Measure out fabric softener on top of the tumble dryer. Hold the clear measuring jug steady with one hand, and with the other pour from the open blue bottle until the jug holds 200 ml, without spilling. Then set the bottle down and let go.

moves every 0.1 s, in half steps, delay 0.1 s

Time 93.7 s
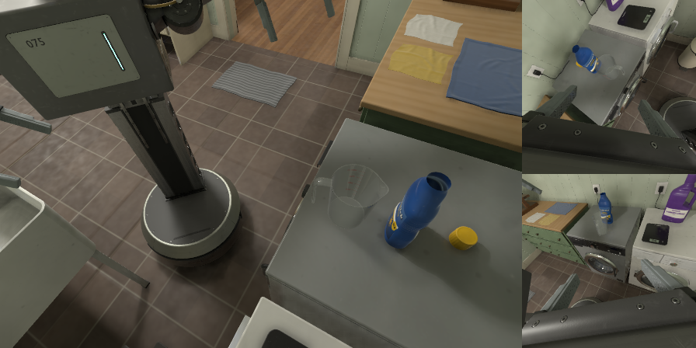C555 R397588325583556500504496400110e288575308 L515575387530579447411543514110e502527486

hold
R500504500 L500504500
R500512500e500512500 L500512500e500512500
R500526500e500526500 L500524500e500526500
R500538500e500538500 L500538500e498540501
R500548500e500548500 L500548500e502548499
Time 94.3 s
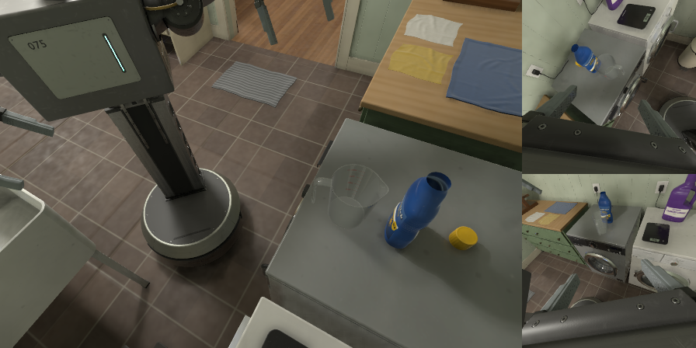C555 R397591325583556500504496400110e288579308 L515579387530579447411543514110e502531486

R500558500e500556500 L500558500e506552499
R500556500e500554500 L500556500e504550500
R500550500e498548501 L500550500e502546499
R500544500e500544500 L500544500e500544500
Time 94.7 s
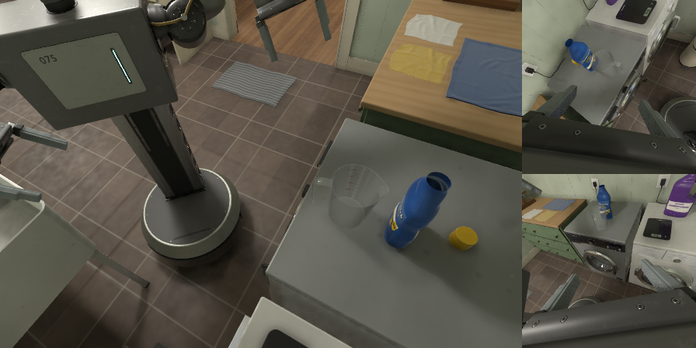C555 R397602325583556500504496400110e288590308 L515589387530579447411543514110e503541486

R498542501e500544500 L498542501e498544501
R498544501e500544500 L498544501e498546501
R500546500e500546500 L500544500e498546501
R500546500e500546500 L500546500e500546500
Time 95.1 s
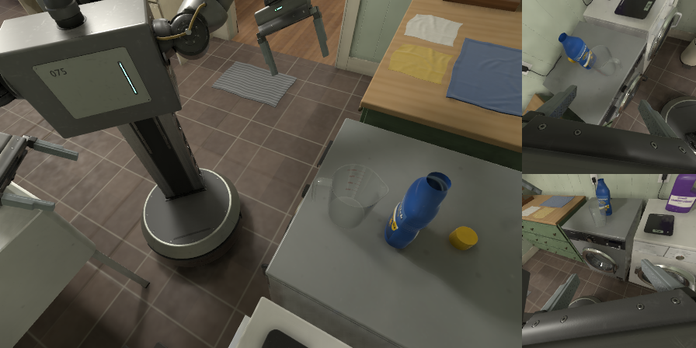C555 R397611325583556500504496400110e287598308 L515598387530579447411543514110e502550486

R500544500e500546500 L500546500e500546500
R500546500e500546500 L500548500e500546500
R500546500e500546500 L500546500e500546500
R500544500e500544500 L500544500e500546500
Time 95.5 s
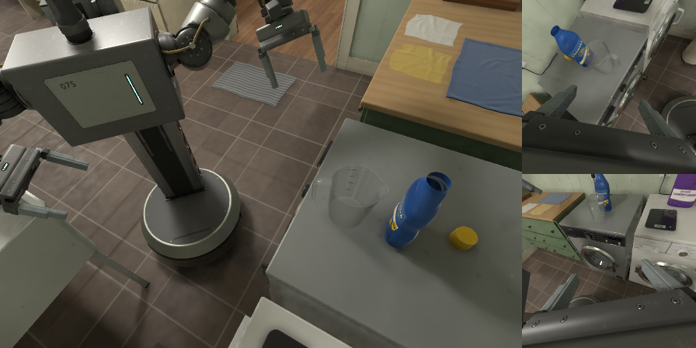C555 R397620325583556500504496400110e288607308 L515607387530579447411543514110e502559486

R500546500e500546500 L500544500e500546500
R500544500e500544500 L500542500e498546501
R500536500e502540499 L500536500e494542501
R500522500 L500522500e494530501
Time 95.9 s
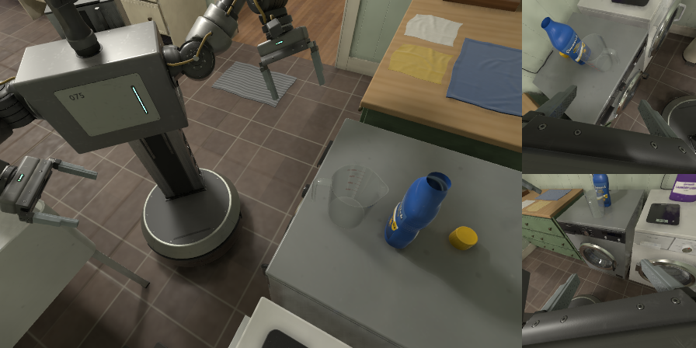C555 R397628325583556500504496400110e288616308 L515616387529579447411543514110e502568486

hold
hold
hold
hold
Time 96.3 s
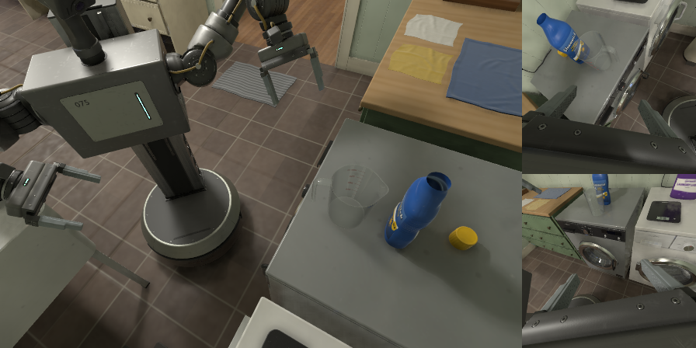C555 R397630325583556500504496400110e288617308 L515617387530579447411543514110e501569486

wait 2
L500502500
L501506502498498504500
L506512503495494508500
L511518503494490513500
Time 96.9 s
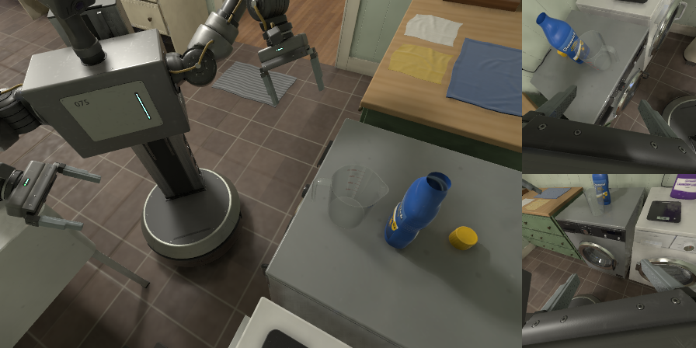C555 R397630325583556500504496400110e288617308 L515618387529579446410542513110e503571486

L514524504491488517500
L514532501488484523500
L515542498489482528500
L512550493487480533500
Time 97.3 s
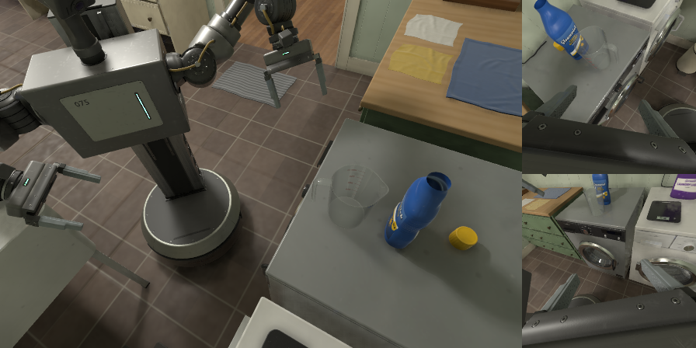C555 R397630325583556500504496400110e288617308 L518623387524579443405530502110e508580488

R500500500 L509558488486480536500e546576499
L502564480488480539500e552584490
L495570473489480541500e556590476
L487574462493480544500e559590465
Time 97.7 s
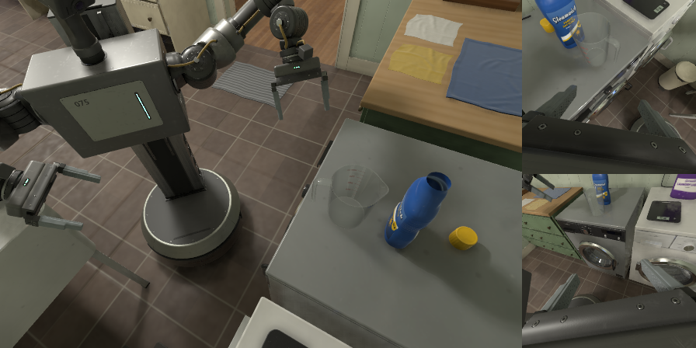C555 R397630325583556500504496400110e288617308 L519635385512578439401505487110e518596487

L476574451496482544500e561592450
L464574443499484545500e559588435
L452570435501488541500e555580421
L443566431506490538500e552566407
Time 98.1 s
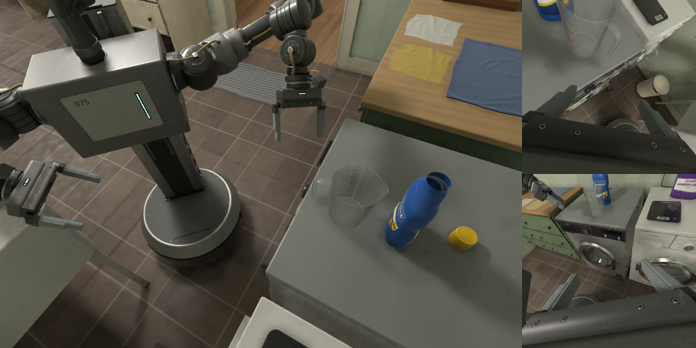C555 R397630325583556500503496400110e288617308 L514650375495577437406475476110e530613475

L435560429510492533500e548552393
L431554431514494527500e541536385
L429548435517496520500e531524379
Re501500502 L432540440517496513500e523502377
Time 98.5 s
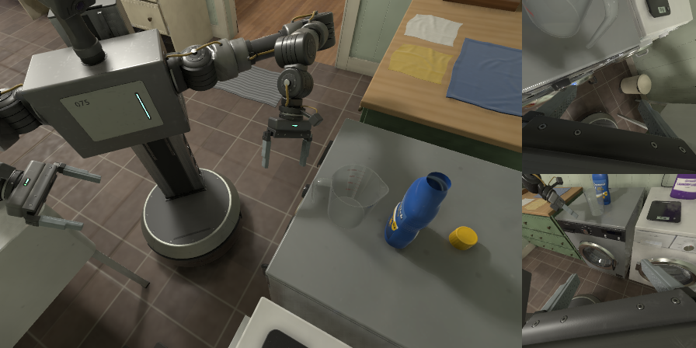C555 R397630325583556500503496400110e288617308 L502661361482579442415457469110e538621453

L441534447519494505500e514480378
L452526454518492499500e503462384
L464522463518490492500e497450393
L475518470518488487500e489438399
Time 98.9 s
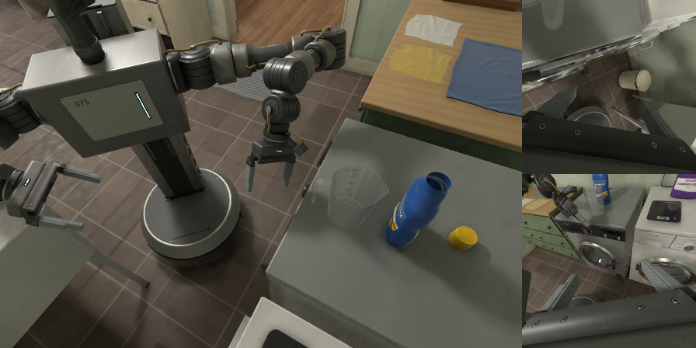C555 R397630325583557500503496400110e288617308 L491668351481585451418459460110e540615430

L492510475517486481500e479426406
L507502480512484477500e472418421
L520494486510482473500e470414437
L531488489507482473500e464414447
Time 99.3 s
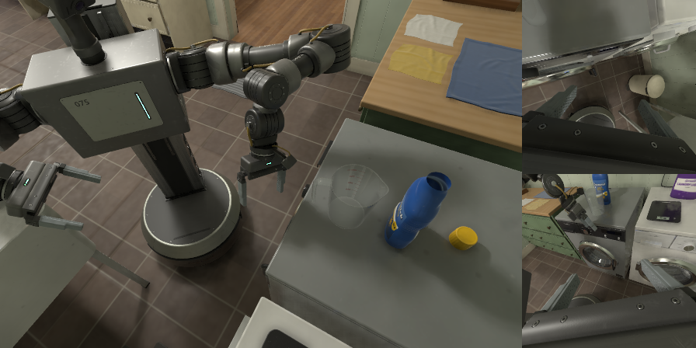C555 R397630325583556500503496400110e288618308 L490669346497591459418474448110e535600414

L537482492504480472500e463416457
L542478496503480473500e462424467
L543474498499480475500e462428479
L544472500498482478500e464436486
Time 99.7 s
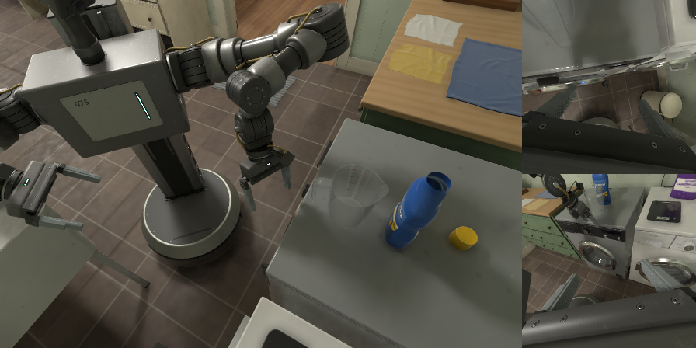C555 R397630325583556500504496400110e288618308 L497666345519591463423490437110e528585407

L539472500498486480500e466444490
L533474501497488483500e473456493
L527480503499490487500e478466494
L518486503499492491500e484478496
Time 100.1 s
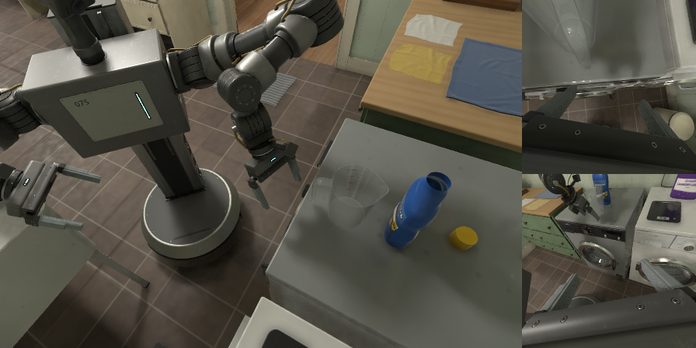C555 R397630325583556500504496400110e288618308 L505661345533587464429498430110e523576406

L510490501
L503496501
L500500500499500498500
hold
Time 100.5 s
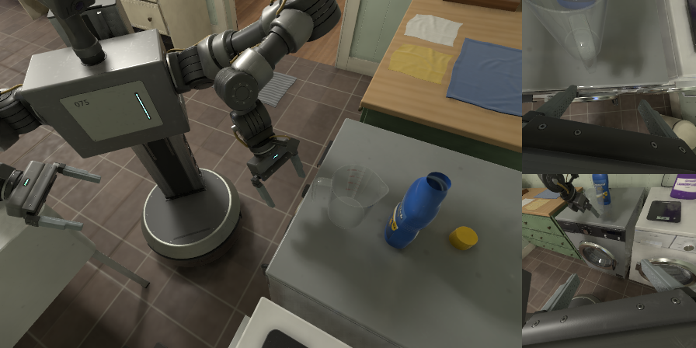C555 R397630325583556500504496400110e288618308 L507659345537586464430500428110e521575406

hold
L504500500500496500464
L510500501499488498500
L518500499498478497500
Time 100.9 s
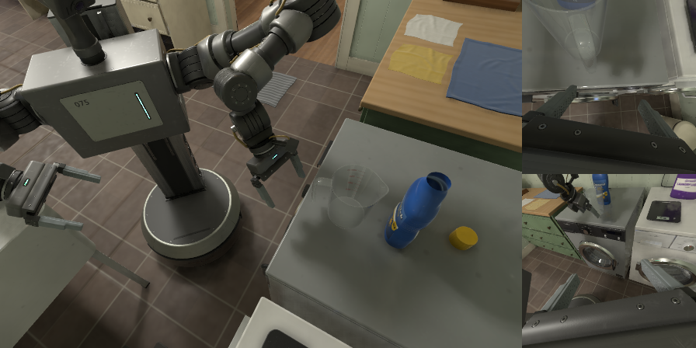C555 R397630325583556500504496400110e288618308 L507659345538586465432500427109e521574405

L524502497496470493472
L528502497496466493500e469478463
L530504499496464493493e459470462
L531502498496464493500e460476461
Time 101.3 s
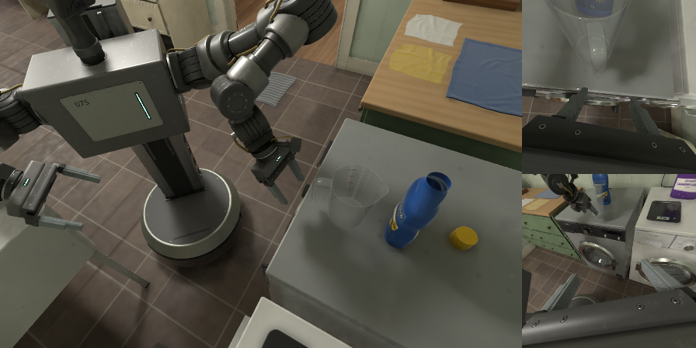C555 R397630325583556500503496400110e288618308 L512660344548583471448501415068e515571398

L531504501497464490493
L531504498497464490500
L531508498496468493488e474496464
L536510495498478497500e490500483
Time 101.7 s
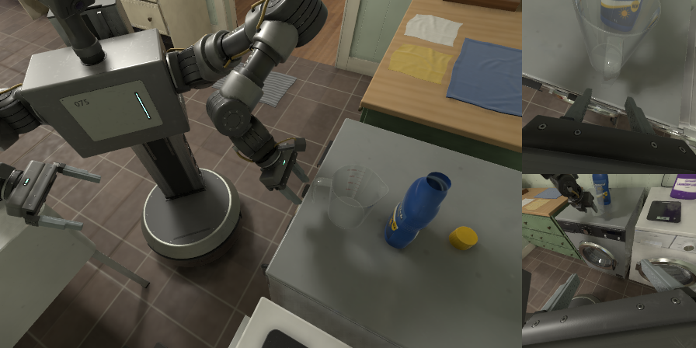C555 R397630325583556500503496400110e288618308 L518661344558580482470501405053e510569390

L540510493499490498496
L534510494
L523508496
L511504498
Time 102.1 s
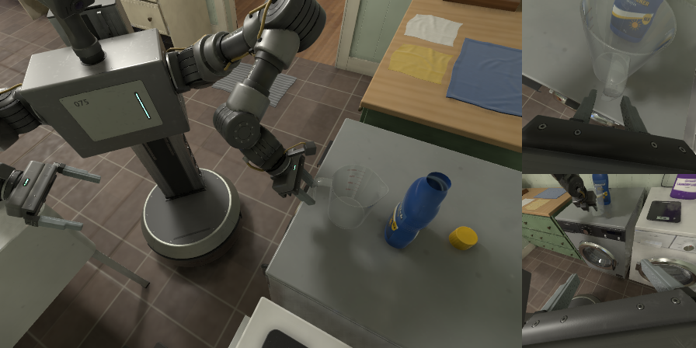C555 R397630325583556500504496400110e288618308 L525663343560579486477500403044e512571390

hold
hold
L500500500500500500460
L500500500500500500460
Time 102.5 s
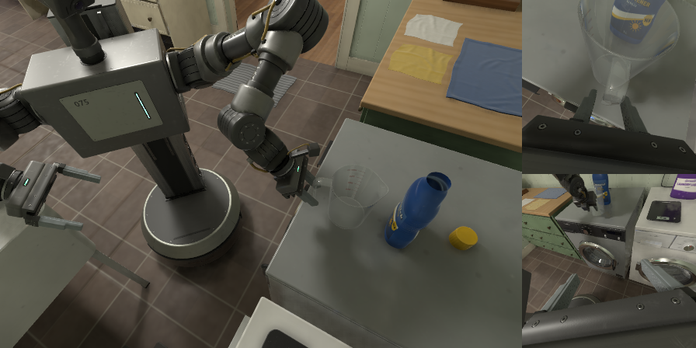C555 R397630325583556500504496400110e288618308 L525663343560579486476500403044e512572390

L500500500500500500460
L500498500500500500465
hold
hold
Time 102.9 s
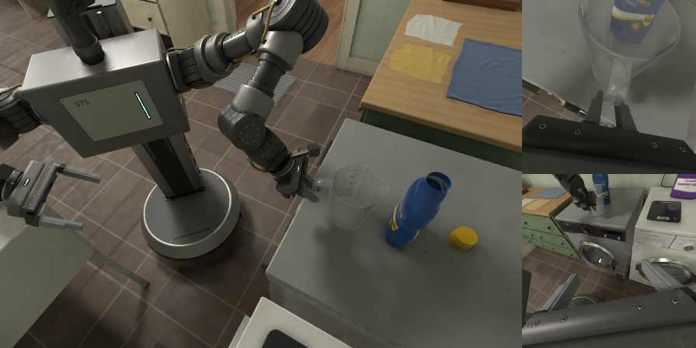C555 R397630325583556500504496400110e288618308 L526663343560579486477500403022e512572391

hold
L500494500
L500488500
L500480500
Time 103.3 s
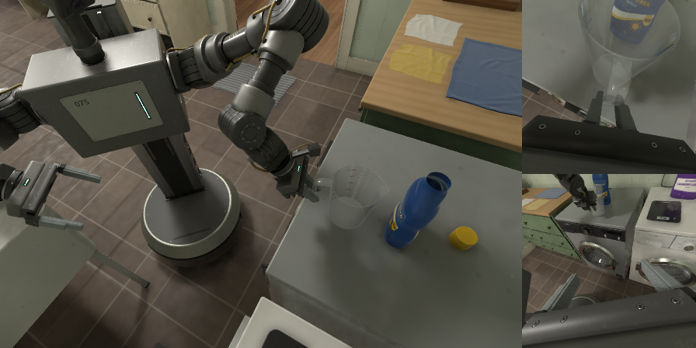C555 R397630325583556500504496400110e288618308 L526662343559579486477500403022e512571391

L498478501
L498484501
hold
hold
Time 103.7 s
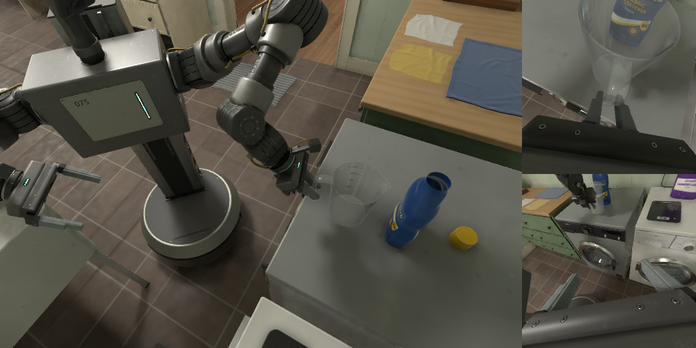C555 R397630325583556500504496400110e288618308 L526660343559579486477500403022e512570393

L500498500
L500498500499500498500
L495494496
L489490490
L477486477499498498500
L463484461
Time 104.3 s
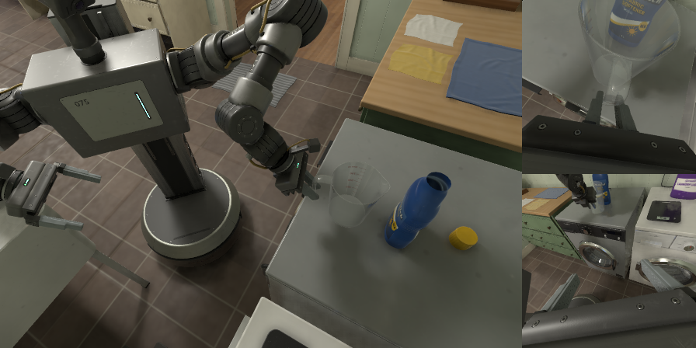C555 R397630325583556500504496400110e288618308 L524658342560579486477500403022e510569391

L447484445499496498500
L436488435e431490434
L429494428e421492429
L428500426499498498500e407488429
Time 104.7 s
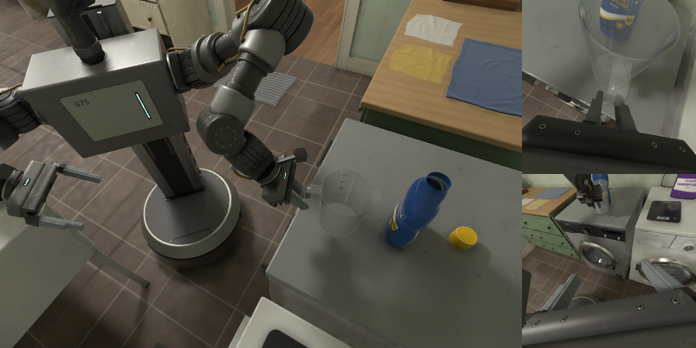C555 R397630325583557500503496400110e288618308 L514656331560579487479500402022e498567378

L433504430499496498500e410496435
L440508438e423506441
L453514451499498498500e446516453
L464518463499498498500e460520461
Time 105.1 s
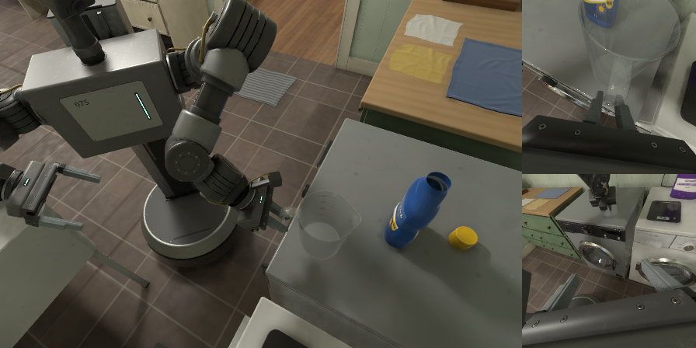C555 R397630325583556500503496400110e288617308 L502657317561578488481500402022e483568366

L476522475e473520470
L484522484500498500500e482518478
L490518492e489514486
L496514498e495510491
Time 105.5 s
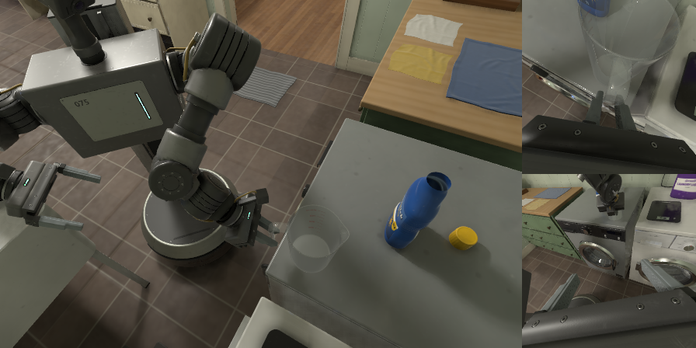C555 R397630325583556500504496400110e288618308 L497662313561579489483500402022e479571362

L500508500
hold
hold
L500500500
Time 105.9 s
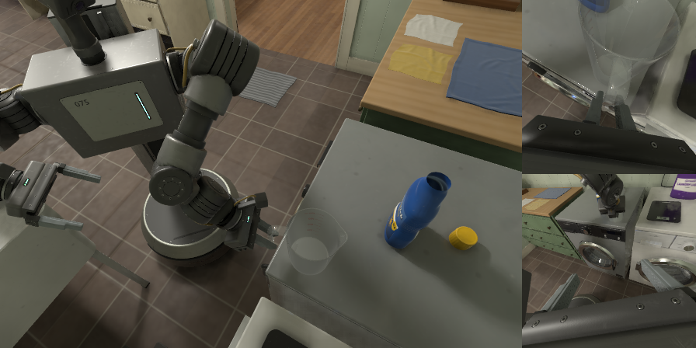C555 R397630325583556500503496400110e288618308 L497663312561579489483500402022e479572361

L500504500500500500540
hold
hold
hold
hold
